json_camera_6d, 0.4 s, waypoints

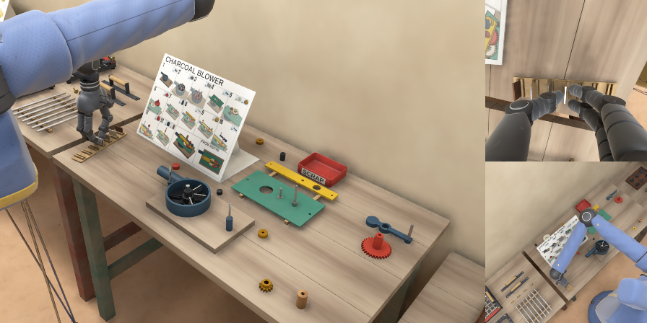R -488 -87 1608, -4 83 56, -51 47 -72, 8, tips 0 -16 177, 15 14 178, -15 14 178. Base. Camera 889, 4 -83 -56
{"arm": {"position": [-0.488, -0.087, 1.608], "rotation": [0.860, 0.311, -0.404, -0.508, 0.468, -0.723], "gripper": 0.008, "thumb": [0.000, -0.016, 0.177], "index": [0.015, 0.014, 0.178], "middle": [-0.015, 0.014, 0.178]}, "base": [0.000, 0.000, 0.000]}

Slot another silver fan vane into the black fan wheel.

{"arm": {"position": [-0.488, -0.086, 1.608], "rotation": [0.861, 0.311, -0.402, -0.507, 0.469, -0.723], "gripper": 0.006, "thumb": [0.000, -0.013, 0.177], "index": [0.015, 0.012, 0.178], "middle": [-0.015, 0.012, 0.178]}, "base": [0.000, 0.000, 0.000]}
